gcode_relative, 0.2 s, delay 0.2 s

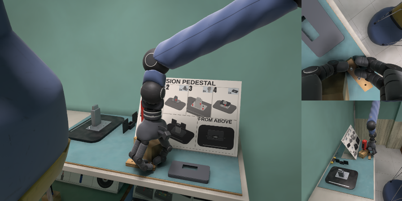R 555 -248 845, -2 2 -100, -65 76 3, 13, tips 0 -18 158, 15 17 160, -15 17 160. Base. Camera -116 -339 1290, 95 13 -29, 13 -99 -1

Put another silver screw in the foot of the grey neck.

G91 G1 X0.0 Y0.0 Z0.0 A0.0 B0.0 C0.0 S4.5
M100 (thumb) 0.0 4.7 0.1
M100 (index) 0.0 -4.9 -0.1
M100 (middle) 0.0 -4.9 -0.1
